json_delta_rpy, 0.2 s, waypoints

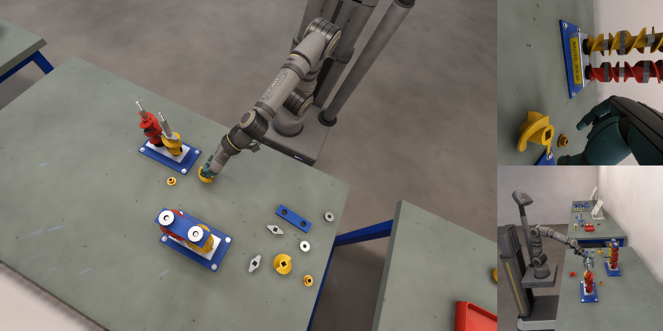R 478 -159 846, 4 -62 -78, 100 7 0, 26, tips 13 13 104, 12 66 105, 6 36 62. Base. Camera 707 47 1502, -41 -12 -90, -44 90 8

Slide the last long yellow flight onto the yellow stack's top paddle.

{"arm": {"position": {"x": 0.5, "y": 1.3, "z": -6.1}, "rotation": {"roll": 0.6, "pitch": 0.0, "yaw": 0.6}, "thumb": {"thumb_x": 0.2, "thumb_y": -0.5, "thumb_z": 0.0}, "index": {"index_x": 0.1, "index_y": -0.3, "index_z": -0.3}, "middle": {"middle_x": 0.0, "middle_y": 0.6, "middle_z": -0.5}}, "base": {"forward": -0.1, "left": 0.2, "turn_left": 0.0}}
